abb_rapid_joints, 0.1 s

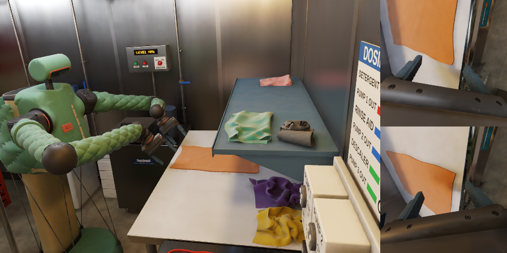R joints 94 37 -101 125 -134 70 -10, 714 -3 961, 62 21 -76, -72 -24 -65, 91. L joints 59 60 -61 133 44 -79 -31, 694 235 960, 65 -10 -76, -75 11 -65, 91. Torso joints 627. Base. Camera 1306 -1340 1646, -30 89 -34, 95 30 -8
T_ROB_R: MoveAbsJ [93.8,37.2,-100.7,125.4,-133.6,70.0,-9.9], vmax, fine, tool0;
T_ROB_R: g_MoveTo 90.9;
T_ROB_L: MoveAbsJ [58.6,60.4,-61.4,133.1,44.1,-78.7,-30.5], vmax, fine, tool0;
T_ROB_L: g_MoveTo 90.8;
Set_torso [626.8];
Set_base [0.0,0.0,0.0];

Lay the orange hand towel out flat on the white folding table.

T_ROB_R: MoveAbsJ [92.9,36.8,-101.2,125.1,-132.9,70.6,-9.8], vmax, fine, tool0;
T_ROB_R: g_MoveTo 110.0;
T_ROB_L: MoveAbsJ [57.9,59.8,-62.1,132.7,43.6,-79.9,-29.8], vmax, fine, tool0;
T_ROB_L: g_MoveTo 110.0;
Set_base [0.1,0.1,0.0];
